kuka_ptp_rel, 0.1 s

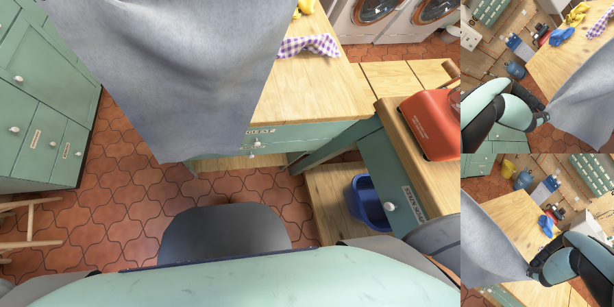R joints 152 66 -79 118 148 -114 123, 383 -75 1152, -7 0 -100, 100 0 -7, 0, tips 12 34 103, 14 48 105, 3 46 104. L joints 151 77 -78 123 149 -115 118, 382 133 1150, -7 0 -100, -100 -1 7, 0, tips 15 -35 103, 17 -48 105, 3 -47 105. Torso joints 140. Base. Head -6 54. Camera 197 -7 1220, 34 -6 -94, -10 -100 3

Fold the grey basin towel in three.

R: GRIP(0.0)
